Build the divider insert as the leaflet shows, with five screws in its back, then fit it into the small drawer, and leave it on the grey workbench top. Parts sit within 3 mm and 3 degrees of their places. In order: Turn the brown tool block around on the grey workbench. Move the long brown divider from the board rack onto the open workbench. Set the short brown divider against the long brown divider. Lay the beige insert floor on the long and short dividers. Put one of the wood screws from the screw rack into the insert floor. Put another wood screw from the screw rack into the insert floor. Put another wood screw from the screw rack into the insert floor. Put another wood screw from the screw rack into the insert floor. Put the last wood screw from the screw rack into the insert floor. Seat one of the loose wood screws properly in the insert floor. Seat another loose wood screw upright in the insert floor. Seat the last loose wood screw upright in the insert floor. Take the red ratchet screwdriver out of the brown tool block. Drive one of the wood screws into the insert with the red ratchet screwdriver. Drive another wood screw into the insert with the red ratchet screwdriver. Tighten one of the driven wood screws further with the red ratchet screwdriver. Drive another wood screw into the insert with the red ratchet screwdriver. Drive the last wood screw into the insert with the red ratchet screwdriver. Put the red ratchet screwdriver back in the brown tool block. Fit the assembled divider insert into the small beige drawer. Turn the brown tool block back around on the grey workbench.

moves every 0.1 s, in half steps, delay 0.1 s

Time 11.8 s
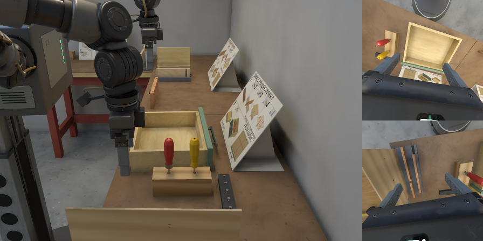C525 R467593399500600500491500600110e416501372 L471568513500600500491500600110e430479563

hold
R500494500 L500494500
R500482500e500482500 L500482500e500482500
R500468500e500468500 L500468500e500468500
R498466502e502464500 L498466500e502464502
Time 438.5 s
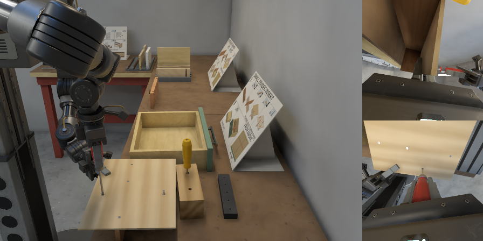C525 R440616431500600499520499402027e452522378 L439644455567500426500400500005e381604556

R500516502502634500500e500508500
R503516504500632502500
R503516504502632502500
R502516502502632502500
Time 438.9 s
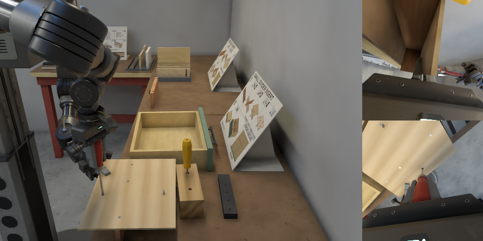C525 R440616432500600499445499417027e453521379 L439644455567500426500400500005e381604556

R502516502502634500500e495512497
R502516500502634500500e498506498
R502516500502632500500e496508499
R502516500502634500500e495510493
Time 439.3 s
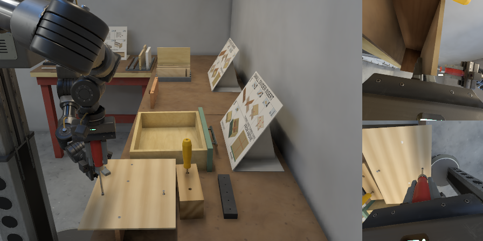C525 R440617432500600499400500492027e453521379 L439644455567500426500400500005e381604556

R502516500502632500500e495512495
R502516500502630500500e495512495
R502516500504632499500e493508491
R504516499504614499500
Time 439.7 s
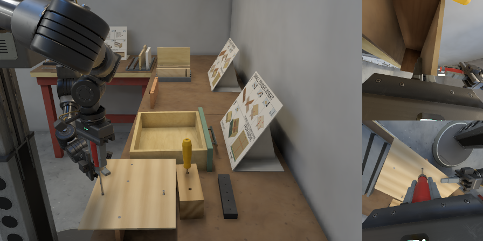C525 R440617432500600499431501572027e453521379 L439644455567500426500400500005e381604556

R502514500502534500500
R502512502502442502500
R500512502502384500500
R498512502502370500500e495512497
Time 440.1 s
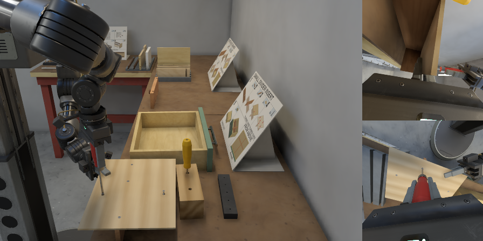C525 R440617432500600499436500577027e453521379 L439644456567500426500400500005e381604556

R498512502502366500500e497510496
R498512502502366502500e495510497
R500512500502366502500e493510491
R498512500502368502500e493514493
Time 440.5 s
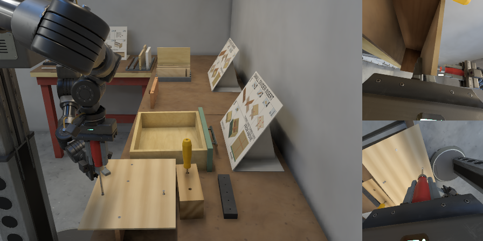C525 R440617432500600499400500498027e453521379 L439644456567500426500400500005e381604556

R498512498502368500500e493512493
R498512498502366500500e493512493
R498512498502368502500e491512491
R500512498500368502500e493514495
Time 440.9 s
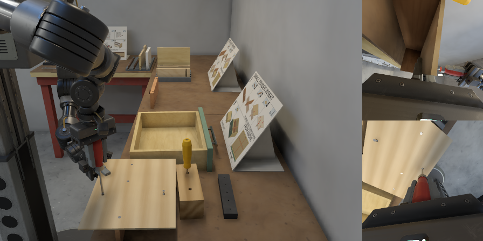C525 R440617432500600499439500421027e453522379 L439644455567500426500400500005e381604556

R500512498500366502500e495512493
R500510498500366502500e495510493
R500510498502368502500e491510493
R500512498502368502500e493508491
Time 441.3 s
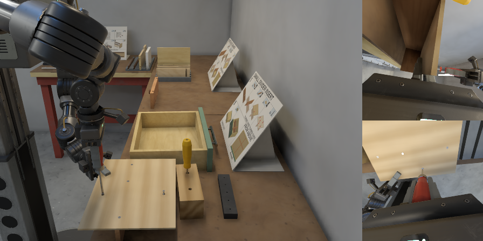C525 R440617432500600499524499403027e453522378 L439644455567500426500400500005e381604556

R502512498502368502500
R502512498500366500500
R502512498500366500500
R502512498500368500500e495510495
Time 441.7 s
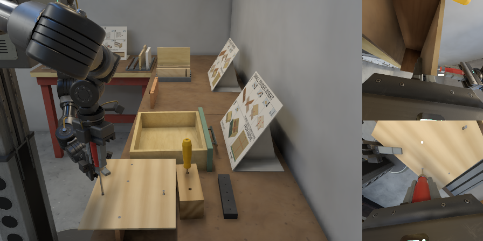C525 R440617431501600499591499458027e452523378 L439644455567500426500400500005e381604556

R504512499500368502500e495510495
R504514499500368502500e495510497
R502516502500368502500e495516497
R502518502502368500500e494514497
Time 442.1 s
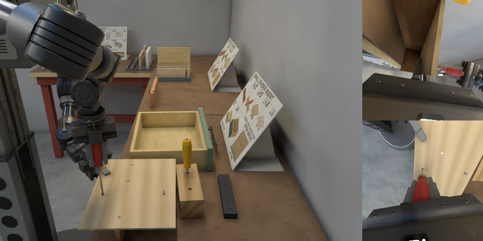C525 R440617431500600499590500544027e451523377 L439644456567500426500400500005e381604556

R500518502502368500500e495512497
R500518502502374502500
R500518502502418502500
R500518502502464502500
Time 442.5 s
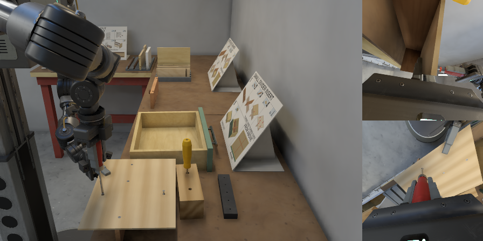C525 R440617432501600499526501597027e452523377 L439644456567500426500400500005e381604556

hold
R500518500
hold
R500518500502524500500
R500518498502572500500
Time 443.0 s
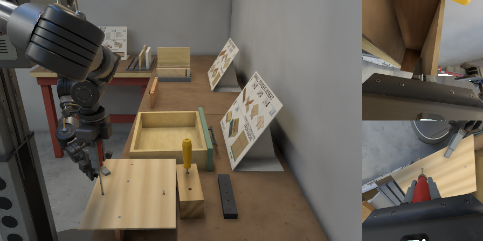C525 R440617432501600499519501598027e452523377 L439644456567500426500400500005e381604556

R500518498502612500500
R499518496504628499500e491510491
R499518496502632500500e495508495
R500518498502632500500e495512497
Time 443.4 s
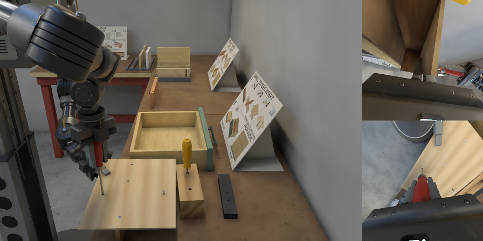C525 R440617431501600499574500568027e451524377 L439644456567500426500400500005e381604556

R500518498502632502500e496510501
R500518498502630500500
R500518498502634500500
R500518498502634500500
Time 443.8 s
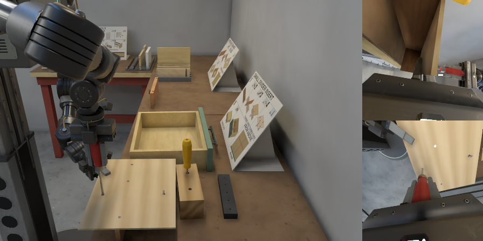C525 R440617431501600499599499486027e451523377 L439644456567500426500400500005e381604556

R502518500502632502500e498508502
R502518500500632502500
R502518500500632500500
R502518500500632500500
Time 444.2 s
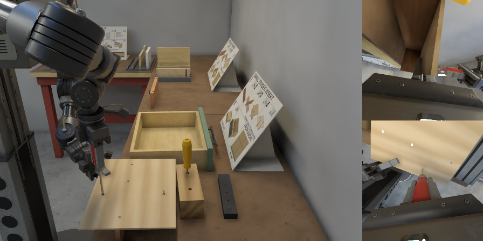C525 R440617431500600499550500414027e452522378 L439644456567500426500400500005e381604556

R502518500502632500500e496508501
R502518500502632500500
R502518502500632500500
R502518502500632500500
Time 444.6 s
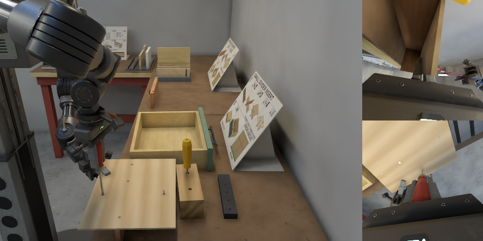C525 R440617432500600500464500407027e452522378 L439644456567500426500400500005e381604556

R502518502500632500500
R502518502502632500500e495512497
R502518500502632500500e495510497
R502520500502632500500e495510495
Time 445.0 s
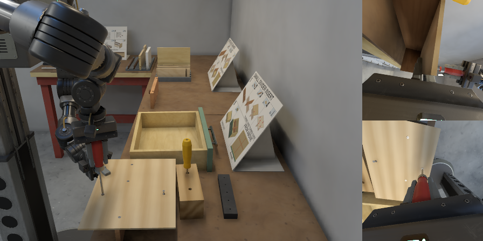C525 R440617432500600499405499470027e453522379 L439644456567500426500400500005e381604556

R504520499502632500500e493512493
R504520499502634500500e493514493
R502520498502632500500e491516493
R502518498502632498500e493514491
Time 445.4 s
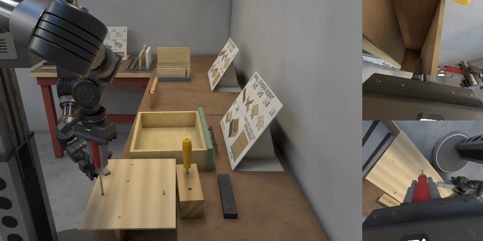C525 R440617432500600499417500555027e453522379 L439644456567500426500400500005e381604556

R502518498504580499500e491508491
R500516498502484500500
R500514500502406500500
R500514502502372500500
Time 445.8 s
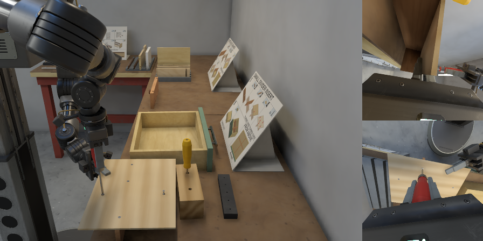C525 R440617432500600500453500588027e452521378 L439644456567500426500400500005e381604556

R500514502500370502500
R498514502502368500500e498510502
R498514502502368500500
R498514500502368500500
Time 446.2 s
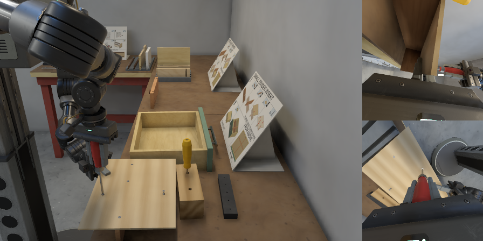C525 R440617432500600500402500520027e453522378 L439644456567500426500400500005e381604556

R498514500502366502500
R498514498502368502500
R498514498502366502500e494512499
R498514498502366500500e496508499
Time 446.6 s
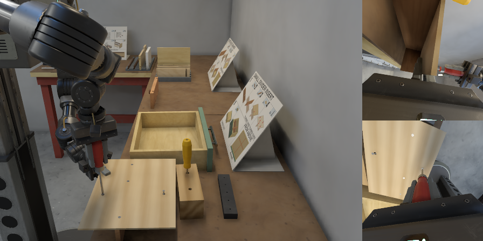C525 R440617432500600499423499437027e452523378 L439644456567500426500400500005e381604556

R500514498500366500500
R500514498500368502500
R502514498500368502500
R501514496502366502500e489512491
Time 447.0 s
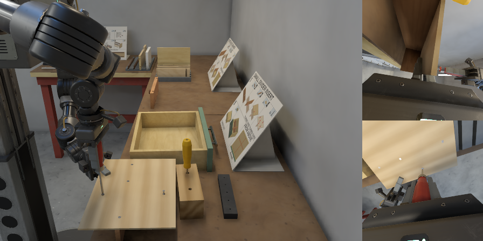C525 R440617432500600499512499401027e452523378 L439644456567500426500400500005e381604556

R501514496502366500500e491508493
R502514498500368500500
R502514500500366500500
R504514499500366502500
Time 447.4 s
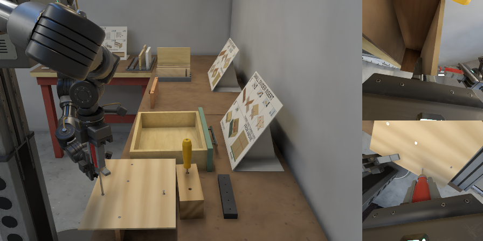C525 R440617431501600499579499439027e452523378 L439644456567500426500400500005e381604556

R504514499502366502500
R504514499502368502500e491512493
R502516500502368500500e493510495
R502516500502368500500e493510495
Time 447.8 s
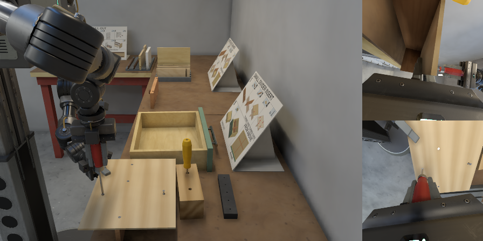C525 R440617431500600499597500524027e451524377 L439644456567500426500400500005e381604556

R502518500502368500500e491514495
R504518499502368500500e491514495
R502518500502420500500e492516497
R502518500502514500500e494514499
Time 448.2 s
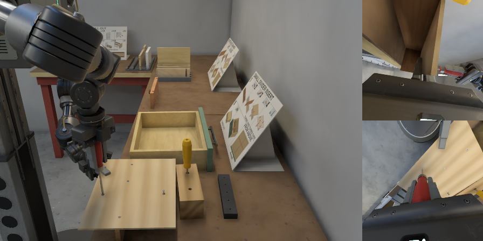C525 R440617431501600500542500591027e451524376 L439644456567500426500400500005e381604556

R502518498500588500500e498514500
R502518500502618500500e498510502
R502518500502626500500
R500518498502628500500
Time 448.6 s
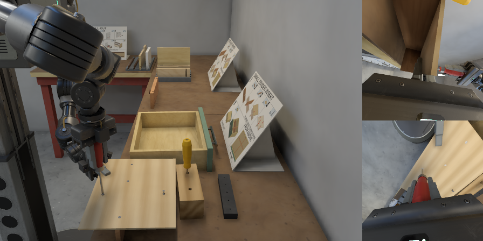C525 R440617431500600499572500570027e451524377 L439644456567500426500400500005e381604556

R500518498502628500500
R500518498502628498500
R500518498502628500500e496510501
R500518500502628500500e498508502
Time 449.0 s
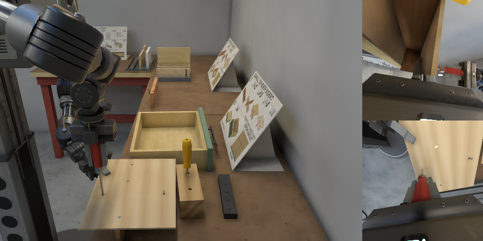C525 R440617431500600499600500491027e451524377 L439644456567500426500400500005e381604556

R500518500500630500500e503510504
R500518500500628500500e500514502
R500518500502628500500e498510500
R500518500502628500500
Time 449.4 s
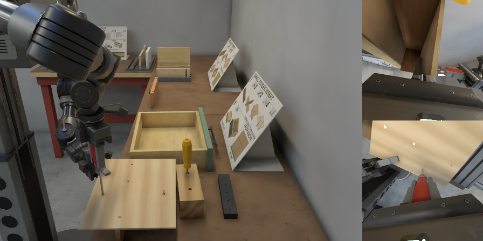C525 R440617431500600499558499419027e452524378 L439644456567500426500400500005e381604556

R500520502502628500500
R502520502502628502500
R502520502502628502500
R500518502502628502500e496510501
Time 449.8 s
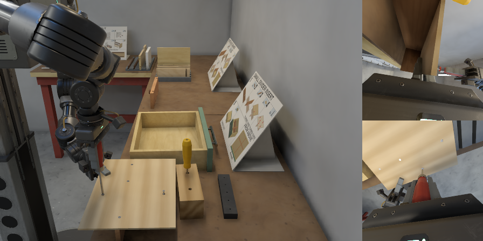C525 R440617432500600499476499403027e452523378 L439644456567500426500400500005e381604556

R500518502502628500500e498508502
R502518502502628500500e498508498
R502518500502626502500e493510495
R502518500502626502500e493512493
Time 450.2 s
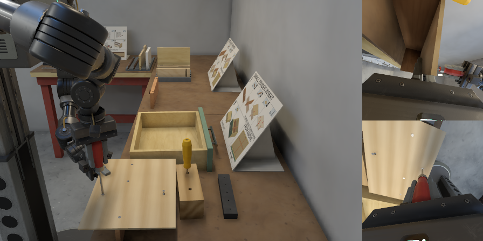C525 R440617432500600499410500456027e453523379 L439644456567500426500400500005e381604556

R502518500502630500500e493514493
R502518500502630500500e493514495
R502518500502604500500e494514497
R502518500502558500500e495512495
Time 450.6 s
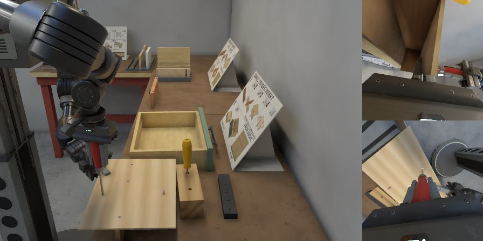C525 R440617432500600499412500547027e453522378 L439644455567500426500400500005e381604556

hold
hold
hold
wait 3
R500516500504454499500 L502502500500500500517
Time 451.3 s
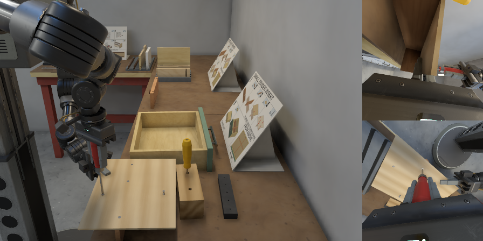C525 R440617432500600499420501560027e453522379 L439644456567500426500400500005e381604556

R500512500502406500500
R500512500502376500500e495510497
R500512500502374500500e496506499
R500512500502372500500
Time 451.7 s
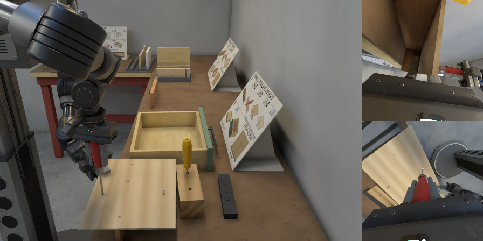C525 R440617432500600500401500514027e452523378 L439644456567500426500400500022e381604556

R500512500500372500500
R500512500500372500500
R498512498502372500500
R500512498502372500500e495508495
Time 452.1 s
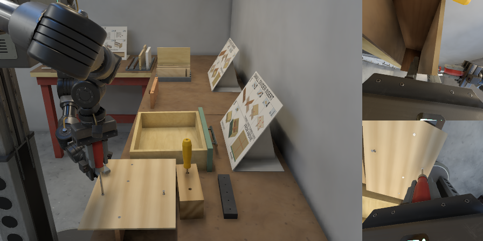C525 R440617432500600499425499434027e452523378 L439644456567500426500400500022e381604556

R500512498502372500500
R502512498500372500500
R502512498500372500500 L502500500
R502512498500372500500e495510495
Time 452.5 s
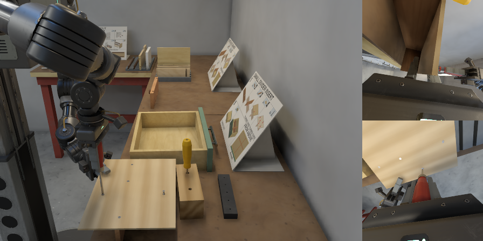C525 R440617432500600499501499400027e452523378 L439644456567500426500400500022e381604556

R501512496500372500500e495508495
R503512495500374500500e495508495
R504512497500374502500e497508494
R504512497500372500500e495510497
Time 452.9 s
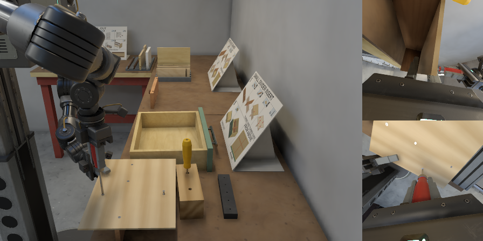C525 R440617431500600499577499436027e451524377 L439644456567500426500400500022e381604556

R504512499500372500500e498510498
R504512499500372500500e497510496
R506512499500372500500e495512497
R506514499502372500500e491512495
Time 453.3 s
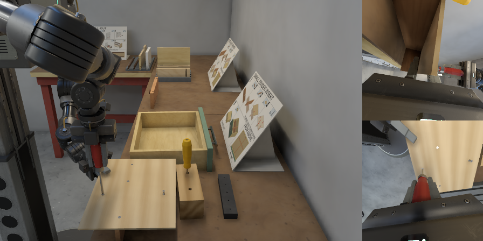C525 R440617431500600499599500517027e451524377 L439644456567500426500400500022e381604556

R504516499502372500500e494510497
R502516502502372498500
R502516502502388498500
R502516502502470500500
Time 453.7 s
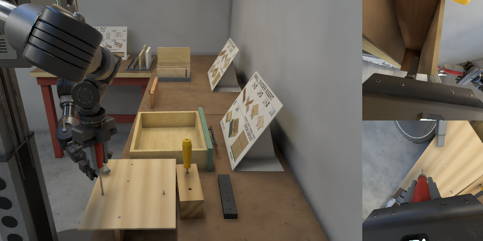C525 R440617431500600500551500586027e451524377 L439644456567500426500400500022e381604556

R502516500502560500500
R502518498502614498500e498508498
R500518498502626498500e496510499
R500518498502630498500e496512499
